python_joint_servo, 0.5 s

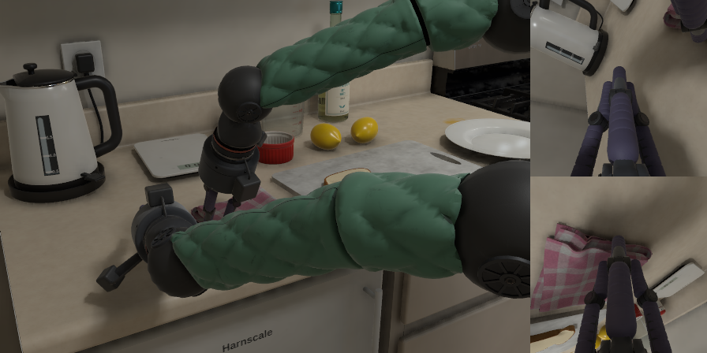R joints -3 48 38 30 -47 52 -87, 775 -204 32, 35 -26 -90, 88 42 22, 30. L joints -5 73 32 16 83 38 -148, 841 -126 64, 59 -78 -21, -76 -44 -48, 13. Torso joints 276. Camera 446 543 443, 28 -88 -39, -95 -30 -2
right.servo_j([-0.055, 0.840, 0.666, 0.522, -0.818, 0.899, -1.525])
right.gripper.move(0.030)
left.servo_j([-0.090, 1.269, 0.565, 0.273, 1.456, 0.658, -2.586])
left.gripper.move(0.013)
torso.move(0.276)

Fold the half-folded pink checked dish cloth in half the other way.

right.servo_j([-0.049, 0.838, 0.684, 0.528, -0.840, 0.882, -1.506])
right.gripper.move(0.012)
